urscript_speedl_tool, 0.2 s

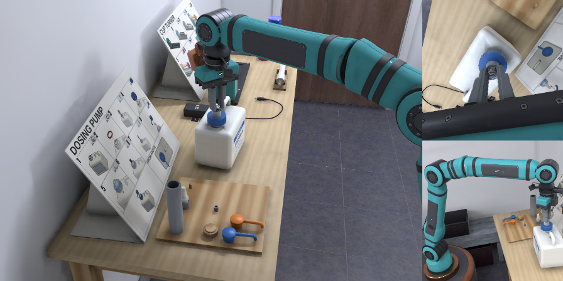R 11 620 1070, 0 100 0, -86 0 -52, 16. Camera 815, 0 57 82, 100 1 0

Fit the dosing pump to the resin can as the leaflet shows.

speedl(in_tool([0.000, 0.000, 0.000, 0.00, 0.02, 0.00]), a=5)
rq_move(190)
